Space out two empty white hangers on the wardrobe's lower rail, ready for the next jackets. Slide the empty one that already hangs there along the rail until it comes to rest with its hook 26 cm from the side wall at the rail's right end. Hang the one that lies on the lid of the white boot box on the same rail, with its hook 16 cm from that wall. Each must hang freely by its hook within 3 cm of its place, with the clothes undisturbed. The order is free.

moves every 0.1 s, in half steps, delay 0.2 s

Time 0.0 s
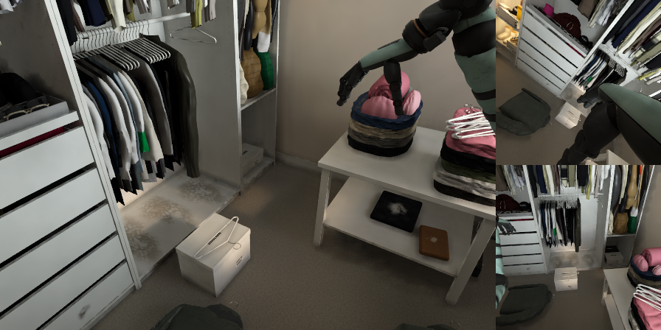C533 R564569410500600500417500555096t515488623i526605624m505606625r484606622l460602603e634584383

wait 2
Rr501490501l500498501
Rr504458494l505476507
Rr505437467l511447495
Rr503450447l512440467
Rr501479458l507463454
Rr500497480l501491466
Rr500499493l499502485
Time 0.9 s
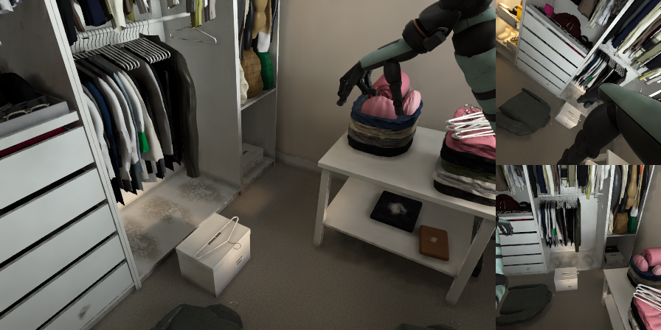C533 R564569410500600500417500555096t515488623i526605624m505606625r489540574l474536576e634584383

Rr500500495l500501494
R500494500
R500480500e500480500
R500464500e500464500
R500454500e500454500
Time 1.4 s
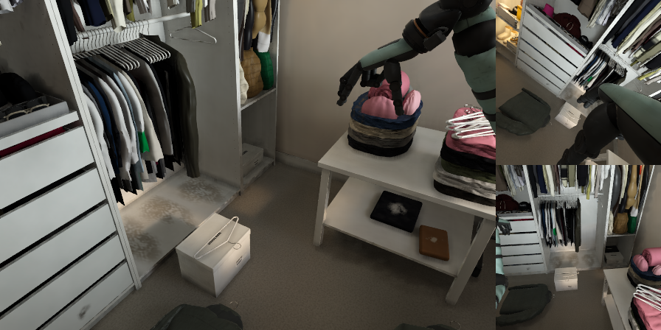C533 R564567410500600500417500555096t515488623i526605624m505606625r489540566l473538560e634582383

R500452500e498452500
R500454500e498454500
R500464500e500462500
R500478500e502476498
hold
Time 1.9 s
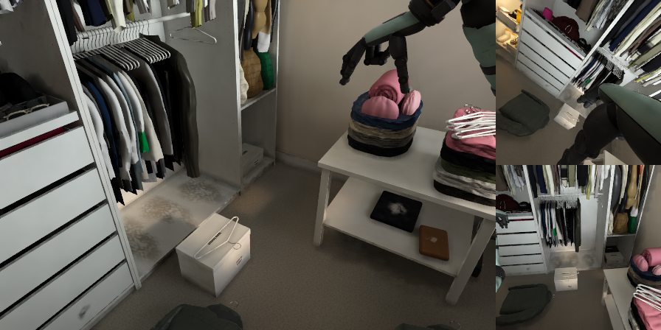C533 R564556410500600500417500555096t515488623i526605624m505606625r489540566l473538560e634570383

hold
hold
hold
hold
R504504518504500500500t500503501i500497501m500497500
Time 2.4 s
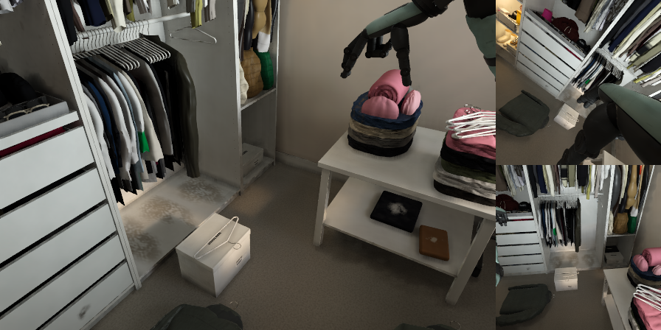C533 R564554410500600500417500555096t515488623i526605624m505606625r489540566l473538560e634569383

R508510539508498501500t500506501i499494501m500493500
R516518562512498501500t500509501i499491501m500491500
R523522580516498501500t500510501i499490500m500490500
R530528591518496500500t500510500i499490500m500489500
R532528593518496500500t500511500i499490500m500489500
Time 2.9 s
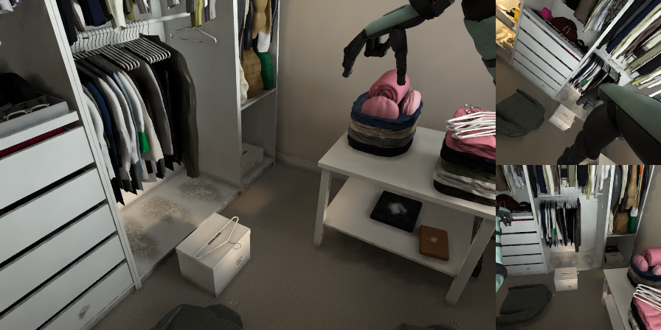C533 R566557421499600507416496554087t515496624i525597626m505598625r489540566l473538560e639572389

R536528592520496500500t500511500i499490500m500489500
R540528592520496498500t500511500i499490500m500489500
R544530590520494498500t500511500i499490500m500489500
R548528589520494498500t500510500i499489500m500489500
R552528585520496496500t500509500i499495500m500495500
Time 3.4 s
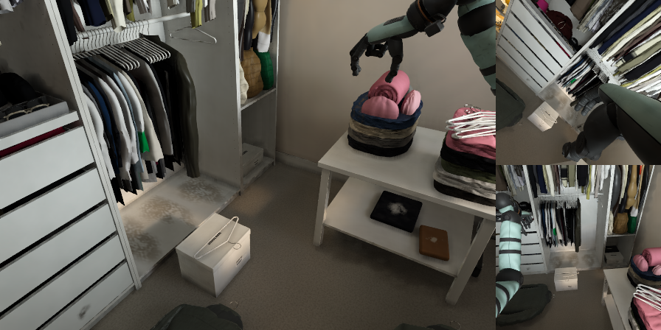C533 R578565450500596527413486548050t515514625i523579626m505579625r489540566l473538560e649580399

R555528583520496496500t500503500i499495500m500495500
R559528580518494496500t500503500i500496500m500496500
R563530578518494496500t500502499i500497499m500498499
R565530576521494494500t501512497i499493498m500495498r500500498l500500498
R570530573521494492500t500502500i500499500m500499500r500500499l500500499
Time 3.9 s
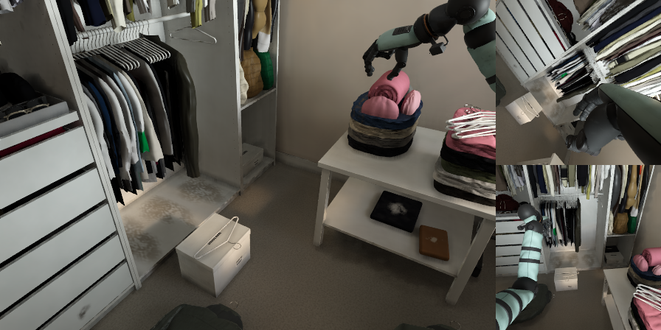C533 R592572471502590543411482541033t515522625i523570626m505570625r489540566l473538560e662588407

R572530569519494494500t500504500i500497500m500498500
R576532565519494494500t499496501i500503501m500502501r500500501l500500501
R579532561519492492500
R581532558519492492500
R583532554519492492500
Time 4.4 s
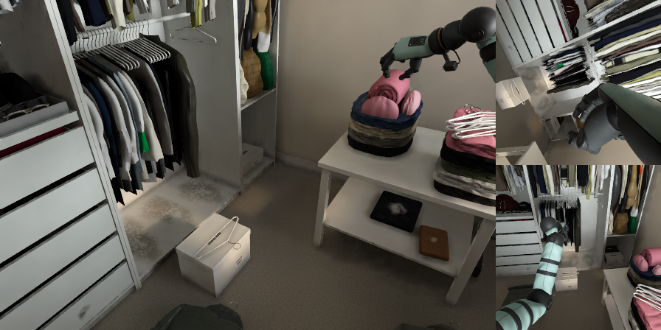C533 R612580491505580559407482532027t515526624i522568625m505569625r489540566l473538559e678596412

R588536548519492490500
R591534542519492490500
R593534539517492490500
R595536533517492490500
R596538527517492490500
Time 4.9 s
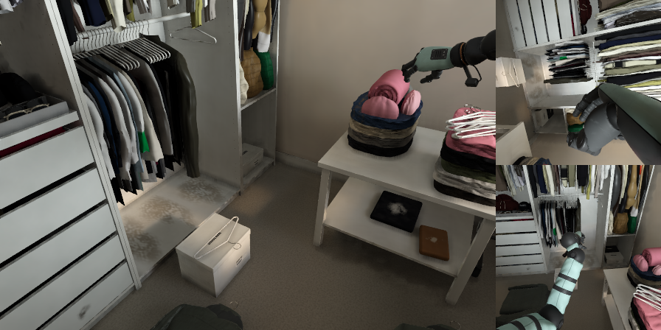C533 R639590506506566574403486521030t515525624i522569626m505569625r489540566l473538559e695604413

R599538519517490490500
R599536515519490490500
R600538507519490490500
R598538501517490490500
R593534494515492489500
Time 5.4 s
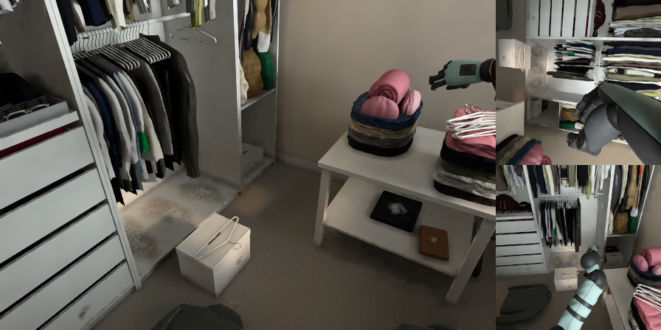C533 R663599511505553585401493511030t515525624i522569626m505569625r489540566l473538559e713613407

R583532490515492491500
R559524489511494495500
R537514493506498497500
R514504497
hold
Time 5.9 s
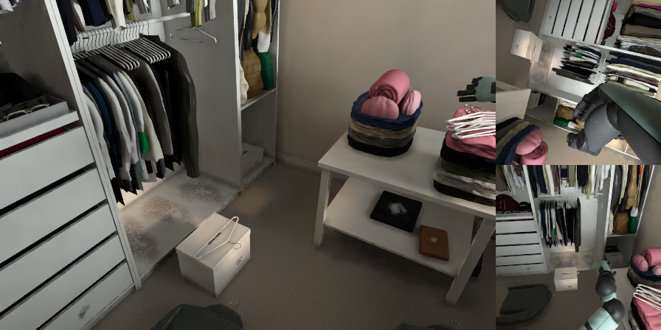C533 R685606510502541591400499503030t515524624i522569626m505569625r489540566l473538559e723618400

R500500502
hold
hold
B501498501
B503495502
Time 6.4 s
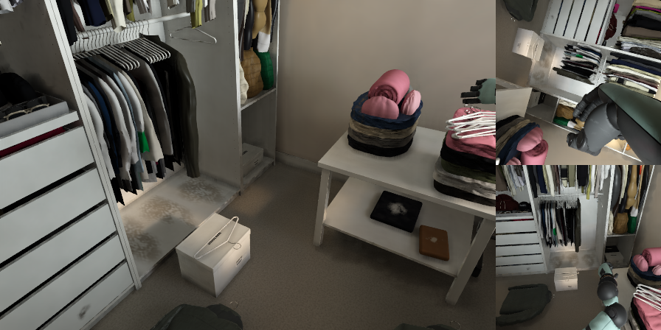C533 R686607509503541591400500503030t515524624i522569626m505569625r489540566l473538559e723618400

B506492503
R500498500500498500500 B509489504
B512486506
B514482507
B516479508
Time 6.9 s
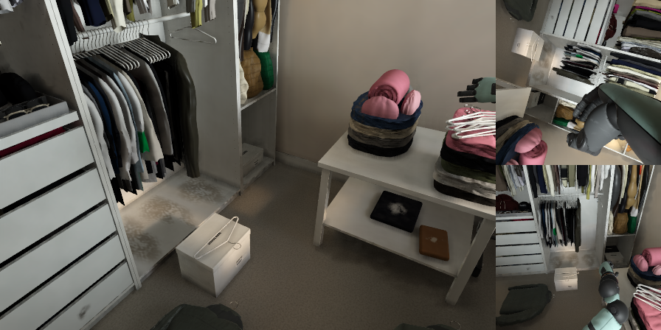C533 R683607515501541591400500501030t515524624i522569626m505569625r489540566l473538559e722618407

B518476509
B520473511
B523470512
B525467513
B527465514
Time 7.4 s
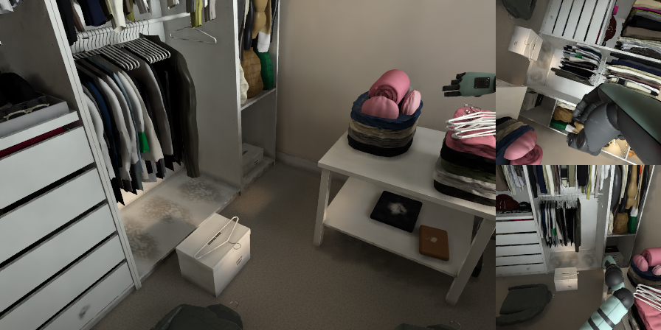C533 R675607531498541591400500497030t515524624i522569626m505569625r489540566l473538559e718618424

B529463515
B531460516
B533457517
B535455518
B536454519
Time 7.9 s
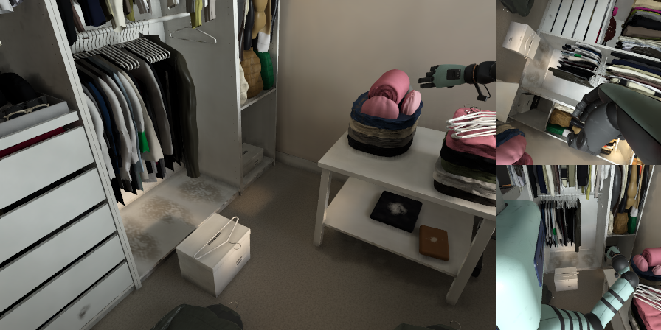C533 R664607552493541591400500492030t515524624i522569626m505569625r489540566l473538559e711618451

B537452520
B539450520
B541448521
B542446521
B543445522
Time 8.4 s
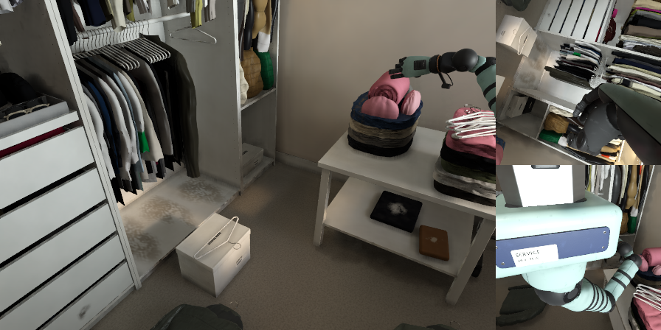C533 R645607582486541590401500485030t515524624i522569626m505569625r489540566l473538559e700618485

B543444522
B544444523
B545443523
B545442523
B545442523
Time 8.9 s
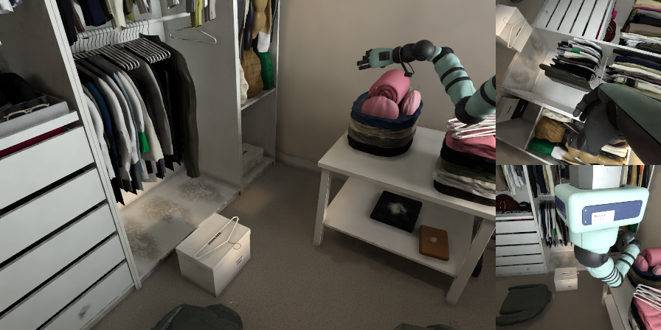C533 R621607614478541589403500476030t515524624i522569626m505569625r489540566l473538559e684618522

B546441524
B546441524
B546442523
B546442523
B545443523
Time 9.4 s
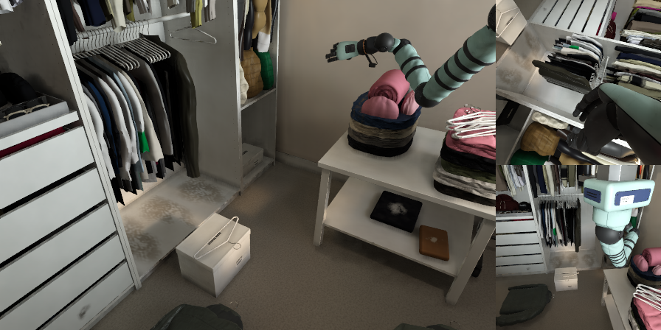C533 R592607645470541586405500467030t515524624i522569626m505569625r489540566l473538559e664618559

B544443523
B544444523
B543445522
B542447521
B541448521
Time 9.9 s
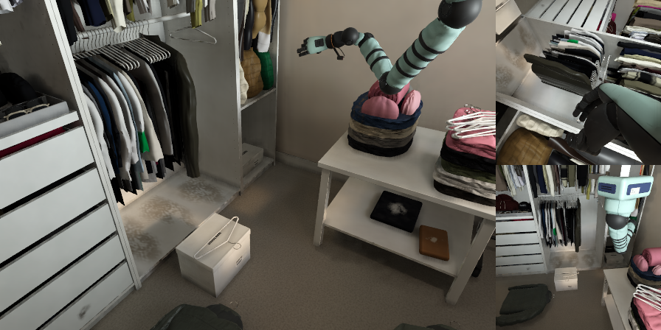C533 R562607673463541583409500459030t515524624i522569626m505569625r489540566l473538559e641618594

B539449521
B538451520
B536453519
B535455518
B533457517
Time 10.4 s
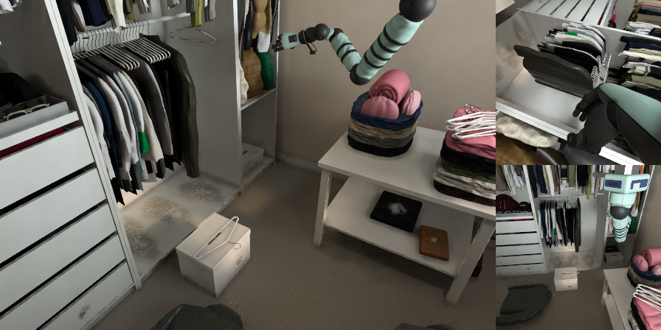C533 R533607695456541580412500452030t515524624i522569626m505569625r489540566l473538559e618618622

B532459516
B530462515
B528464514
B525467514
B523469513
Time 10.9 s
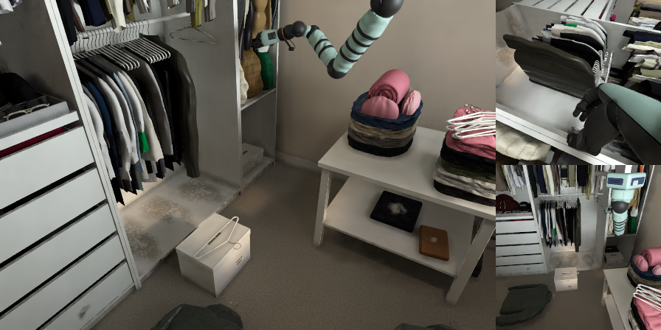C533 R508607711451541577416500446030t515524624i522569626m505569625r489540566l473538559e599618643

B521472511
B519475509
B516479508
B514482507
B512485506
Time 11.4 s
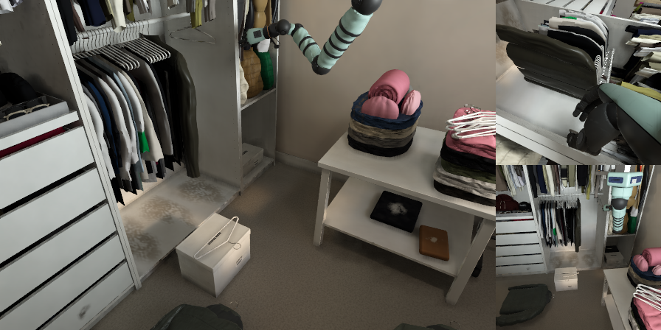C533 R490607722448541575418500443030t515524624i522569626m505569625r489540566l473538559e585618657

B509488505
B506491504
B504494503
hold
hold
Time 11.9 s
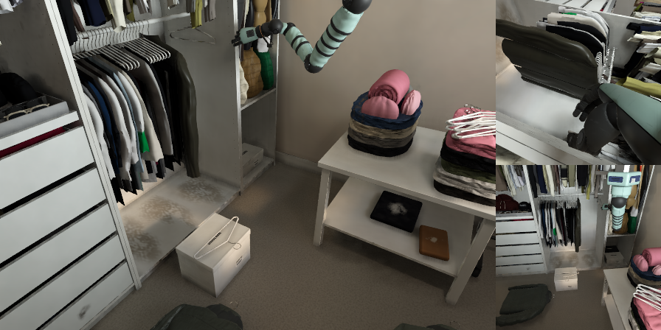C533 R484607726446541574419500441030t515524624i522569626m505569625r489540566l473538559e579618662

hold
R485496509
R466492519500498500500
R447486529
R434484536500498500500
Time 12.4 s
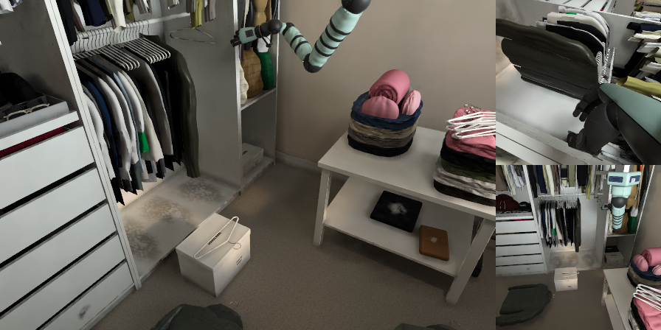C533 R481606727446541574419500441030t515524624i522569626m505569625r489540566l473538559e577616664

R428482538500496500500
R428482540500496500500
R434488538
R445496535500498500500
R463504529
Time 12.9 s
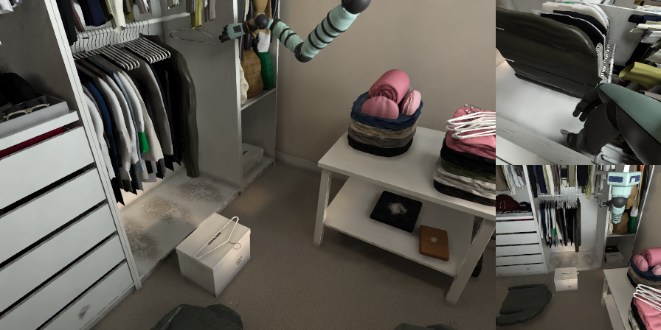C533 R462602738444541572421500438030t515524624i522569626m505569625r489540566l473538559e565602673

R480506522
R493506509
R498502502
R500502500
hold
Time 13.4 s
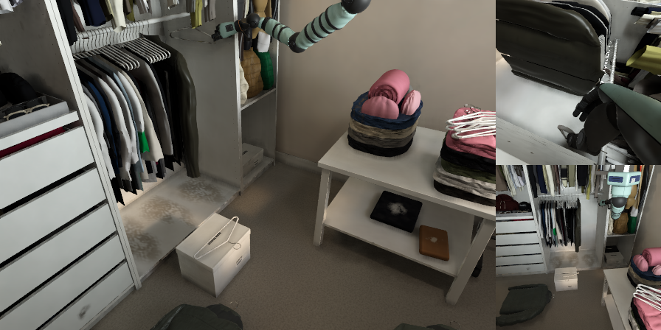C533 R455603743443541571422500438030t515524624i522569626m505569625r489540566l473538559e561596676

hold
hold
R495504508
R489508515
R484510519
R484510517502500500500
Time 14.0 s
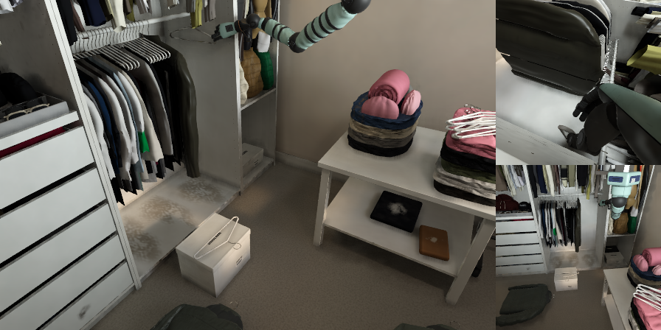C533 R454604745443541571422500438030t515524624i522569626m505569625r489540566l473538559e560595677

R489510515
R491506511
R495504508
hold
hold
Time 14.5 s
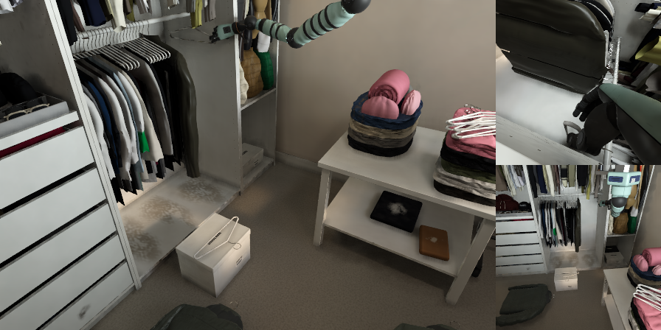C533 R451606749443540572422500438030t515524624i522569626m505569625r489540566l473538559e558591679

Rt500501500i500498500m500499500
Rt500505500i499494500m500496500
Rm500495500
Ri499494499m500495500
Rt500503500i499494499m500495500
Rt500503500i500495500m500495500
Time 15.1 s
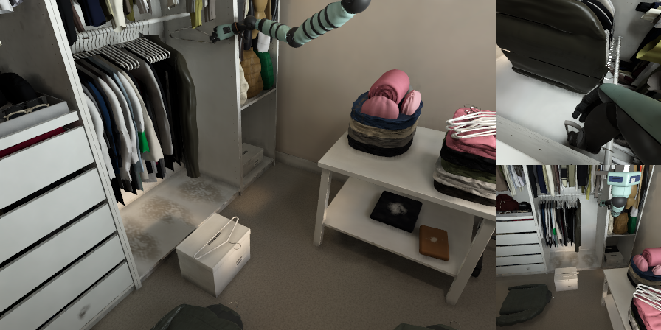C533 R451606749443540572422500438021t515529624i522564626m505565625r489540566l473538559e558591679

Rt500503500m500495500
Rt500504500i500496500m500495500
Rt500504500i500495500m500495500
Rt500504500i500495500m500495500
Rt500499500i500495500m500499500
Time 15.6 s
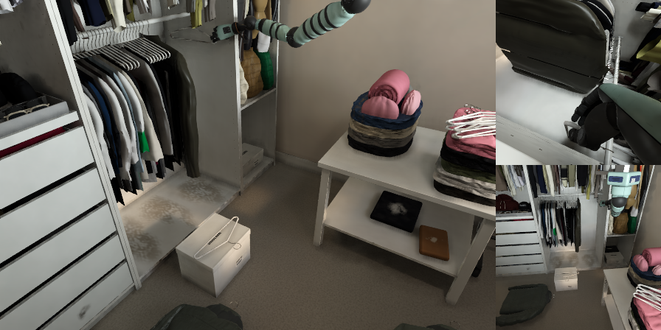C533 R451606749443540572422500438009t515533624i521557625m505558625r489540566l473538559e558591679

Rt501505498i500498499m500498498
Rt502515495i500495497m500494496r500500498l500500498
Rt502523492i499493496m500491495r500500497
Rt502522492i499491496m500490496r500500497l500500497
R498500498i499489495m500490495r500500497
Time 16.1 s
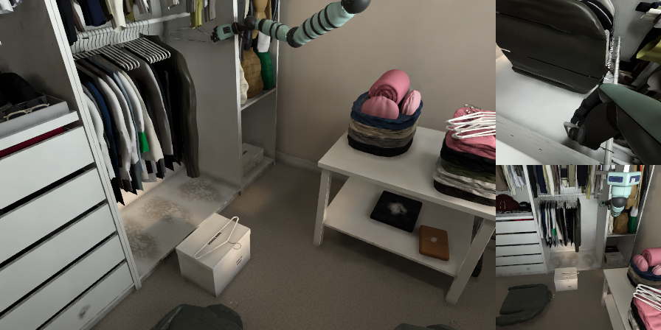C533 R451606749443540572422500438004t515535624i521554625m505556624r489540565l473538558e558591679

R491500487500496500500r500500497l500500498
R484500474500494502500r500500497l500500498
R479498468500494502500r500500497l500500498
R477500464502492502500
R475500464502492502500i499488495m500492496r500501497l500501498
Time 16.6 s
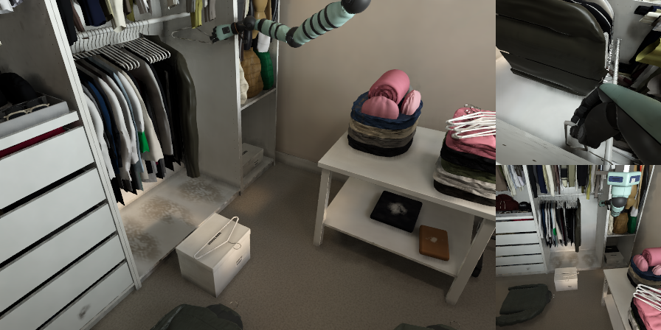C533 R449606745441540570423500436002t515537624i521554625m505554624r489540560l473538555e557591677

R477502462500492500500
R475500462500492500500
R477500462502492502500r500501499l500501498
R477502462502492502500
R475502462500492500500
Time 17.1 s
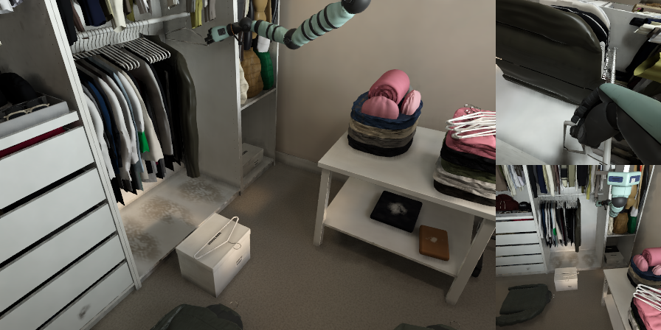C533 R441606733435538566429500430002t515537623i521555625m505554624r488541556l473539552e554592674

R475498464500492500500
R475498464502492502500
R475500464502492502500
R477500464500492502500
R477500464500492502500
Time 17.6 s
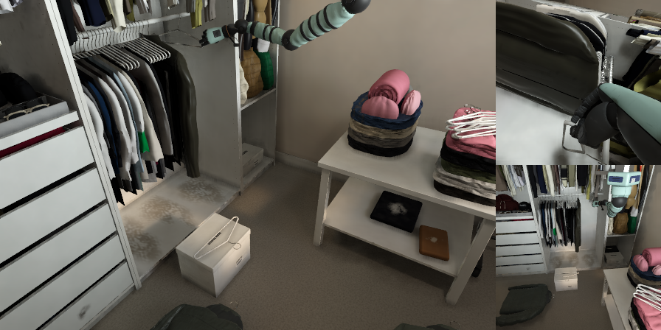C533 R435606724430537561434500425002t515537623i521555625m505554624r488542556l472539551e551592671

R477502462502494500500
R475500462502494500500
R475500462500492502500
R475500466500492502500
R475500464502492500500
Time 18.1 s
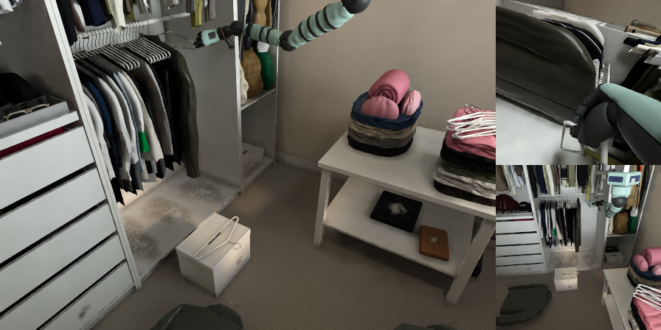C533 R428606713426536557439500421002t515537623i521555625m505554624r488542556l472539551e548592668

R475500462502492500500
R479500464500492502500m500493497r500501500l500501500
R481500470500494502500
R486500479502494500500
R493500487
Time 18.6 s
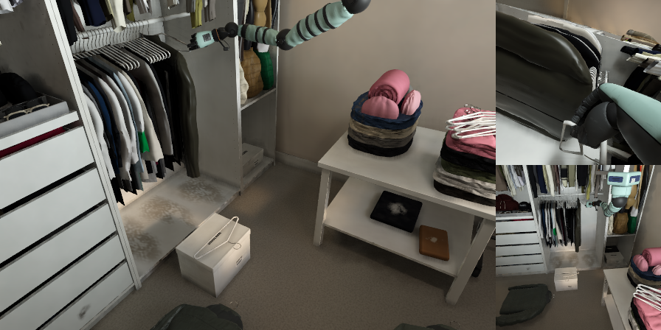C533 R421606703421534552445499417002t515537623i521555625m505554624r488542556l472540551e544590665

Rt502516494m500495498
hold
hold
R502500504498510500500
R503500508498518500500
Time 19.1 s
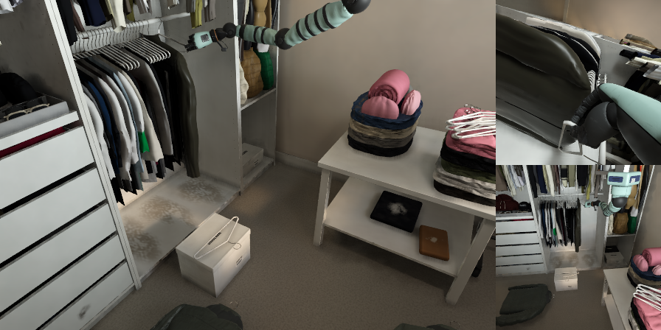C533 R420606701420534550447500415002t515537623i521555625m505554624r488543556l472540551e543589665

R505500507500518500500
R505498509500514500500
R504500504500508500500
R500500500
hold
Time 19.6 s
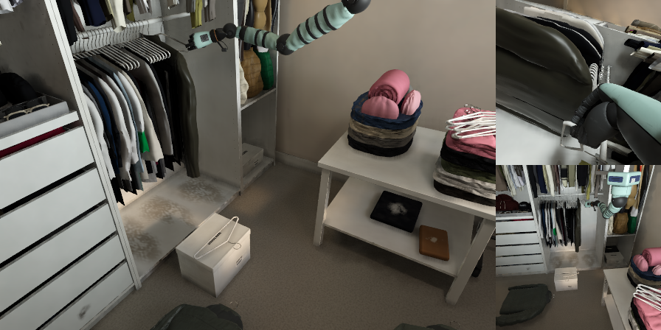C533 R421606703428535560436499423002t515537624i521554625m505554625r488543556l472540551e545596660

hold
Rt502513495i499491496m500496498
Rt501504499i500497499m500499500
Rt500499500i500501500m500501500
hold
Ri500501500m500501500
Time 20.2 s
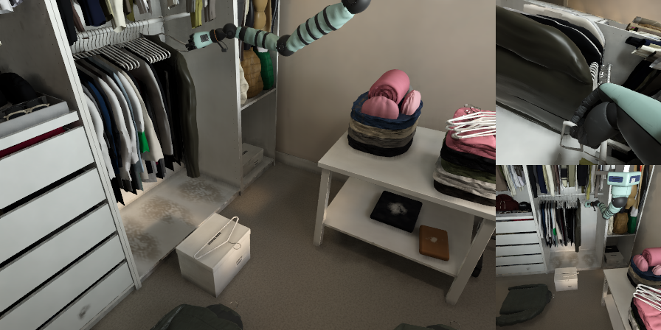C533 R421606703428534560436500423005t515535624i521555625m505555625r488543556l472540551e545596660

Rt500500499i500501500m500501500
Rt500497500i500503500m500503500
Rt500493500i501508500m500509500r500499503l500499502
Rt500490501i501511500m500512500r500498506l500499504
Ri501510500r500497507l500499504
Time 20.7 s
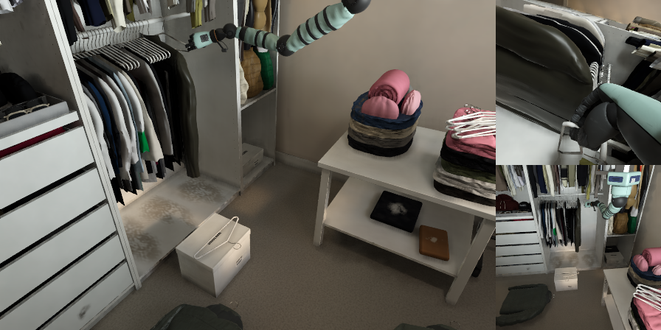C533 R421606703428534560436500423012t515532624i522559625m505559625r488542557l472540551e545596660

Rr500499505l500499505
Rr500500504l500499504
Rm500501500l500499503
Rl500499502
R502500498
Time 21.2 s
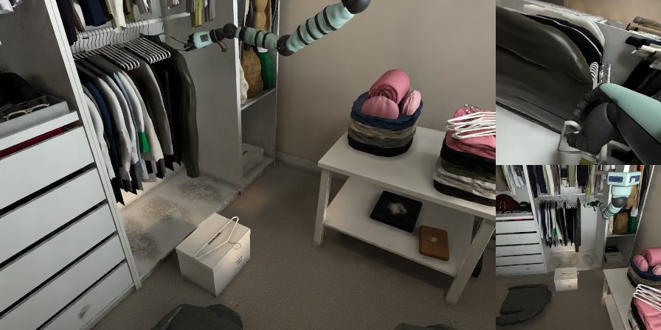C533 R421606703428534560436500423030t515524624i522569625m505569625r489540565l473538559e545596660

R511496491
R522490482t500498500i500502500m500502500
R532488475t500495500i501505500m500506500
R543488468t500491500i501509500m500509500
R558494461498496498500t500489500i501510500m500510500
